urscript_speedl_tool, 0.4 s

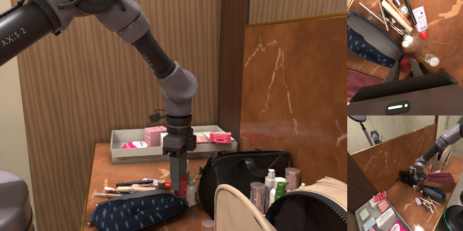R 14 372 779, 0 100 0, 37 0 93, 34. Camera 443, 0 23 97, 100 0 0

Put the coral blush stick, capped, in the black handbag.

speedl(in_tool([0.006, 0.010, 0.000, 0.00, 0.00, 0.00]), a=5)
rq_move(255)
